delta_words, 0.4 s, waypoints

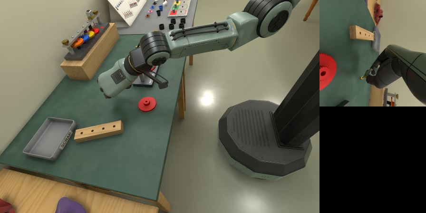R -236 415 428, -42 71 56, -80 0 -60, 9, tips 21 36 149, 21 74 150, 8 54 75, -13 52 67. Base. Camera 1310, -12 78 61, 99 15 0

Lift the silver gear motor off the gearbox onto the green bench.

R down 4 away 1 tipaway 0 close 9t502517495i502484494m500500501r500500500 B500500500
